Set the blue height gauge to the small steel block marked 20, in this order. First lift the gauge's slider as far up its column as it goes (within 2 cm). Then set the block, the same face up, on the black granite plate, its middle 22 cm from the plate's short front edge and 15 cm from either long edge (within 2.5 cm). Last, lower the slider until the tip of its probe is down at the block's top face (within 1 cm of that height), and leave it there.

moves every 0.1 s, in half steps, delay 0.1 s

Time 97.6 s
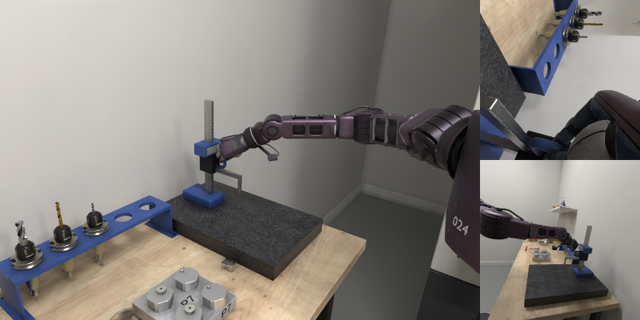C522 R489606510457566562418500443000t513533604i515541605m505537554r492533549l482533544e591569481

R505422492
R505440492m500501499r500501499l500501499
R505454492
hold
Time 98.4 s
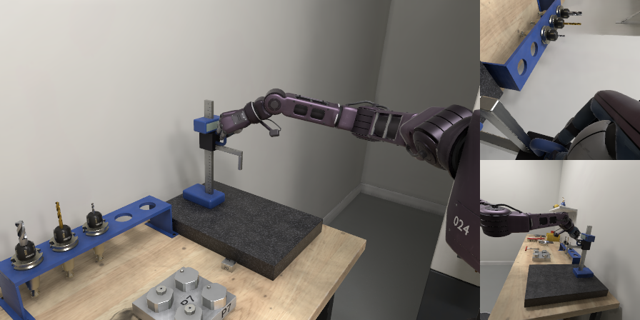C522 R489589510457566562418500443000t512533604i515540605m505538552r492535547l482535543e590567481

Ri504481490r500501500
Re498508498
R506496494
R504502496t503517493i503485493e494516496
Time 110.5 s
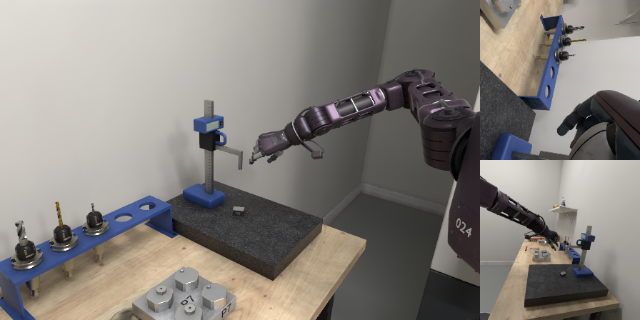C522 R518598490465575557412494453030t513510604i512569605m505537562r491534555l482533550e615543480

R477446515518464507500
R462452526516470505500
R444456534514476505500e408410478
R428468541510482503500e395440481
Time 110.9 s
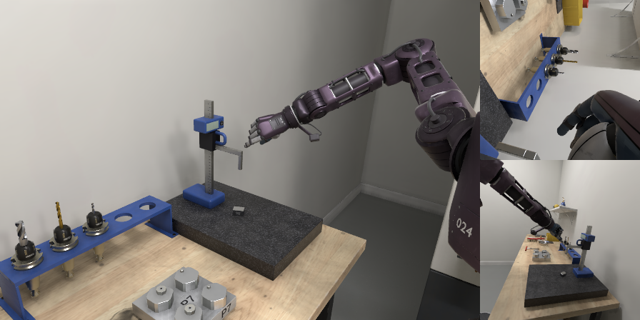C522 R512587494449566555425498434030t513510604i512569605m505537562r491534555l482533550e609526477

R423480543506488502500e397474486
R432492538502492500500
R452498529
R477500515
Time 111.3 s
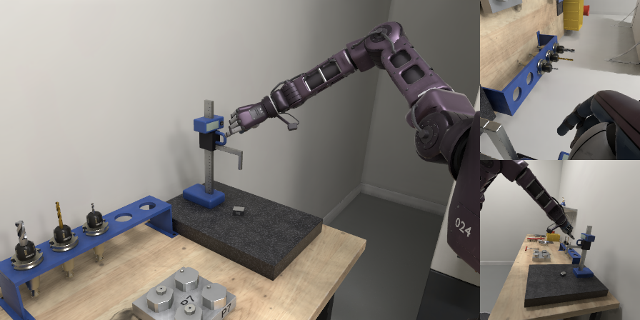C522 R497583502444564553431500428030t513510604i512569605m505537562r491534555l482533550e589517473

R492500504
hold
R502500498502500500500
hold
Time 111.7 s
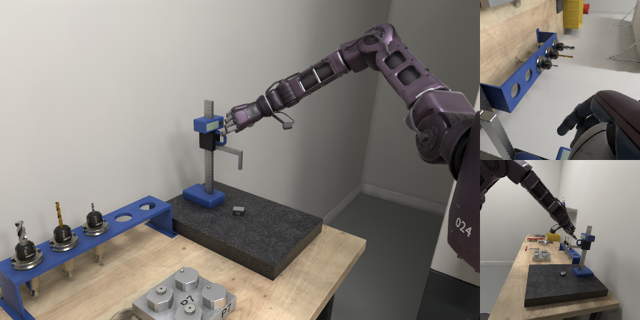C522 R495583504444564553431500428030t513510604i512569605m505537562r491534555l482533550e585518473

R496506502t500505500i500495500
R489516513
R481526521t500505500i500495500
R477528521t500504500i500495500
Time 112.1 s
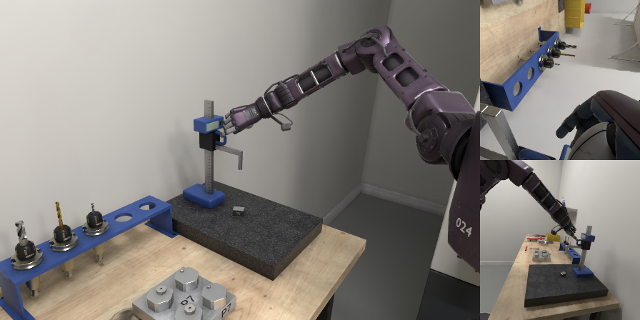C522 R494585506444563553431500428024t513514604i512564605m505537562r491534555l482533550e584520474

R479526519500502500500t500504500i500495500
R483518513t500504500i500495500
R491512509t500504500i500495500
Rt500504500i500495500
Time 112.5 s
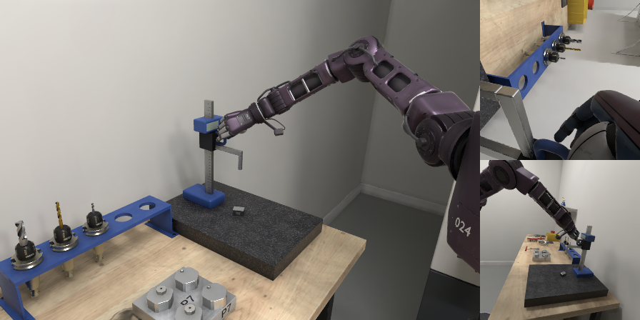C522 R490590510445564554431500428017t513518604i513559605m505537562r491534555l482533550e579525475

R500500498t500504500i500495500
Rt500504500i500495500
Rt500504500i501495500
Rt500504500i501495500
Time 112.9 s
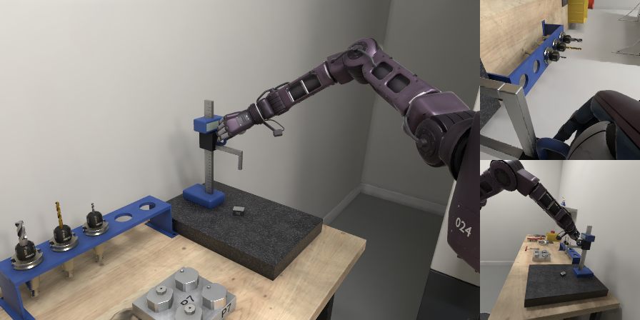C522 R490590510444563554430500428009t513523605i513553605m505537562r491534555l482533550e578527475

Rt500505500i501495500
Rt499505500i500495500
Rt499505500i500495500
Rt500505500i501495500
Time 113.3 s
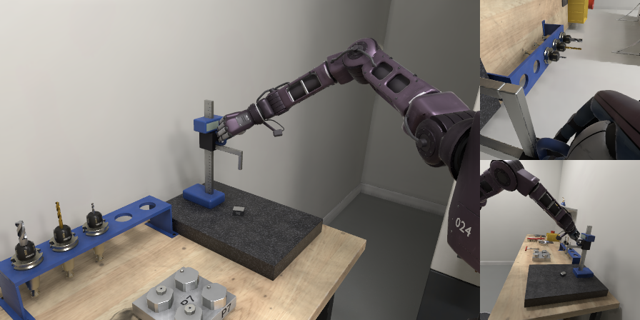C522 R490590510444563554430500428001t512529605i514547606m505537562r491534555l482533550e578527475

Rt500505500
Rt500505500i500498500
Rt500503499i500494498
Rt502511496i502486495m500500498r500500499l500500499
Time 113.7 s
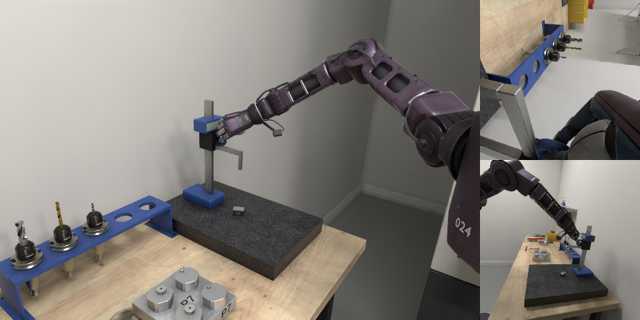C522 R489590510445563554430500428000t512533605i514545606m505537562r491534555l482533550e578527475

Rt503518491i504479490m500500497r500500497l500500498
R502506498t503521490i505476488
R504518498m500500497r500500498l501500498
R506538498r500500498l501500498
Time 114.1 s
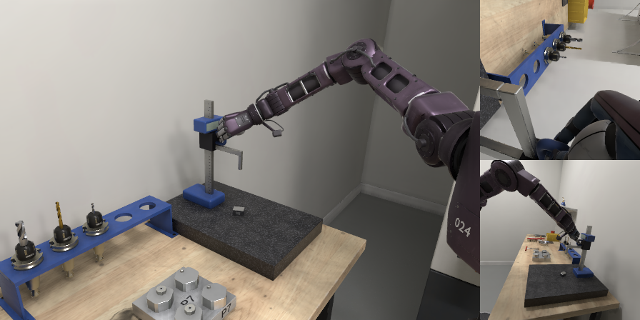C522 R489591510444563554430500428000t512535604i514542605m505537559r491534553l482533548e578527475

R504562498m500500497r500500498
R504578500r500500498l500500498
R504586500m500500497r500500498l500500498
R504586498r500500498
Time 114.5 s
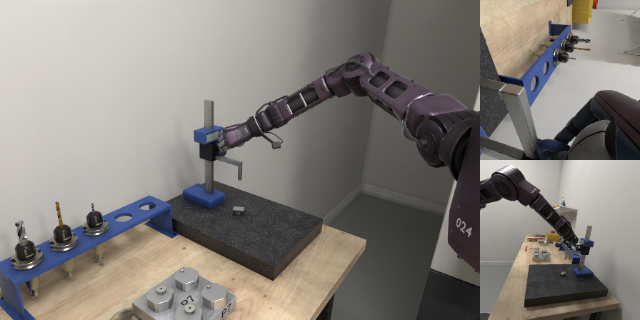C522 R489602510444563554430500428000t511535603i514542605m505537556r492533551l482533545e578535478

R504582498
R504574498m500501498r500501498l500501499
R504566496500500500500
R506556498
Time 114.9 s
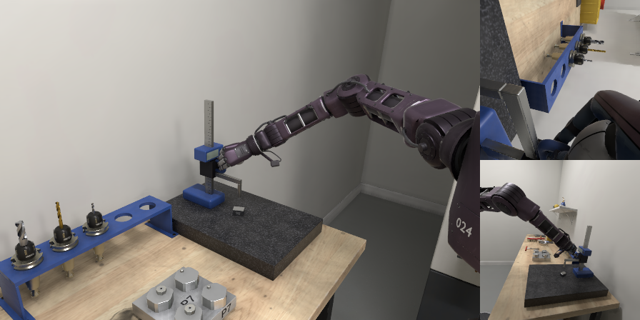C522 R489616510444563554431500428000t511535604i514542605m505538554r492534548l482534544e578548480

R506544500i504479489r500501499l500501499
R506536500
R504528498r500501499
R506520498r500501500
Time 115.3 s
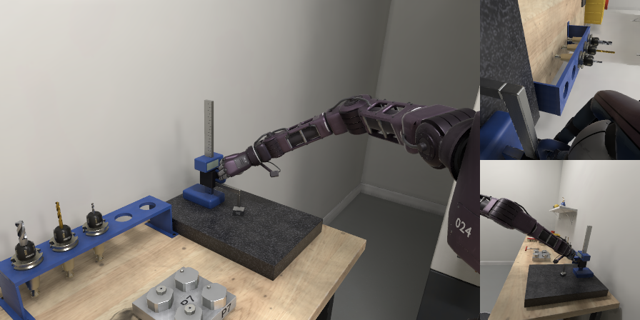C522 R489624510444563554431500428000t511535603i514542605m505538553r492535547l482535543e581561480

hold
hold
Rt503516493i503482492
R506502496t501506498i501493498
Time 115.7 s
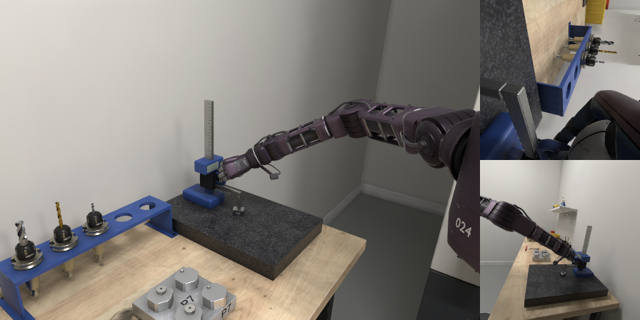C522 R489625510444563554430499428000t511535603i514542605m505538553r492536547l482535543e582563480

Rt500499500i500501500
R508498496t500497500i500502500
R514494497t501496500i500503500e508496503
R518490493t502484500i499517498m500499504r500499503l500500502
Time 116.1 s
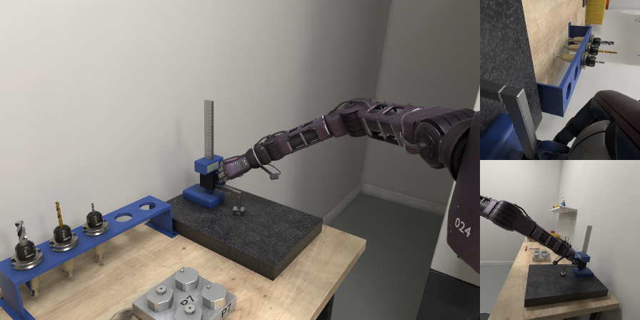C522 R489625510444563554430500428000t510532604i514545606m505538553r492536547l482535543e582563480

R517488485t502471500i499532496m500498506l500499503
R513488479t501478500i499530494r500498504
R513486481t501489500i500514499m500500505r500499505l501498504
R515478485i500500502
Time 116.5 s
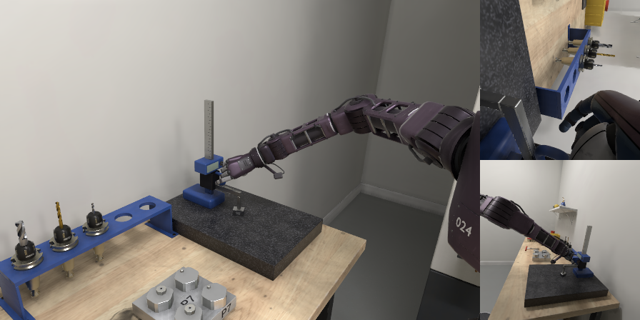C522 R492623508444563554430500428035t512507604i513575602m505536559r492534551l482534546e585561481

R519470483m500500503l500499503
R521464481r500500501
R523462481m500500501r500500501l500500501
R525464480i500499500
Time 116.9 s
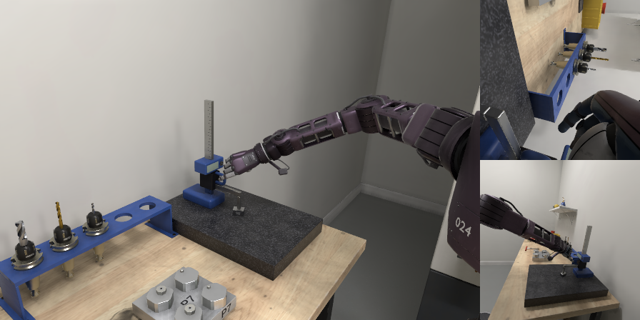C522 R495618505444563554431499428035t513507604i513573605m505536562r492534555l482533549e592561482

R533452476
R540430471
R542418473e565534490
R541424475e553540487
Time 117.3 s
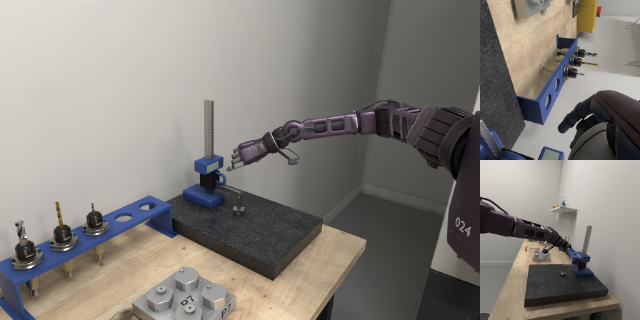C522 R502607500444563554431500428034t513507604i513572605m505536562r492534555l482533550e604564482

R531442480e531538488
R519458485e517530491
R509476489e508522494
hold
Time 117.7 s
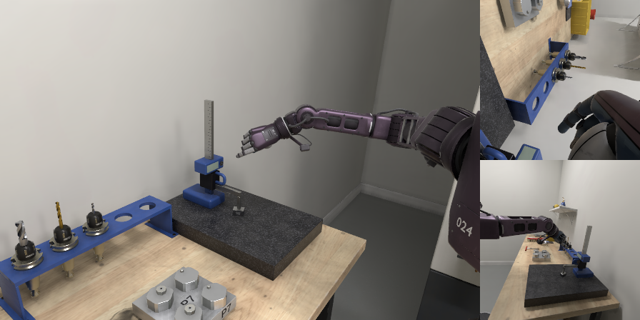C522 R508596497444563554430500428034t513507604i513572605m505536562r492534555l482533550e612571479

R500498496
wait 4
R498500494
R496500494
hold
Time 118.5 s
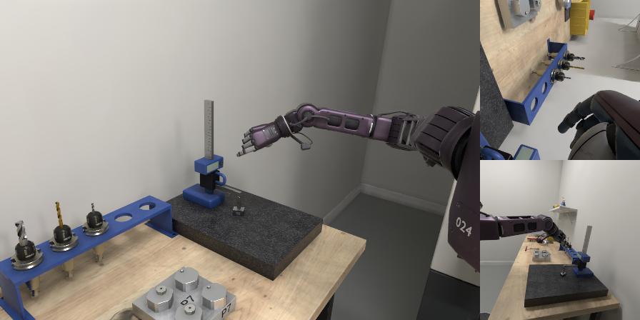C522 R508595497444563554431500428034t513507604i513572605m505536562r492534555l482533550e612572479

hold
hold
hold
hold
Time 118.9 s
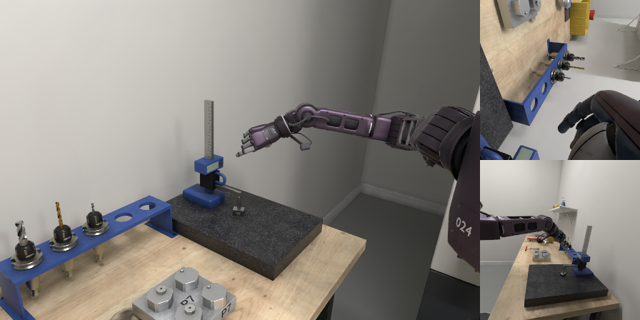C522 R508595497444563554431500428034t513507604i513572605m505536562r492534555l482533550e612572479

hold
hold
hold
hold
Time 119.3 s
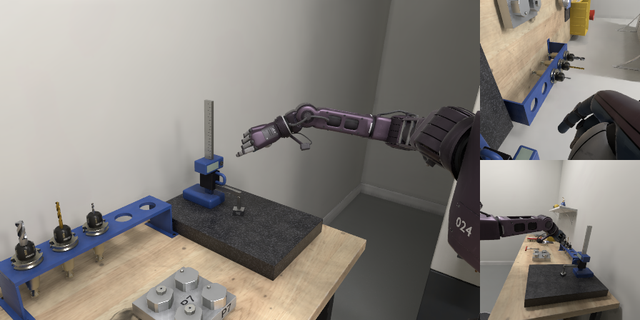C522 R508595497444563554431500428034t513507604i513572605m505536562r492534555l482533550e612572479

done
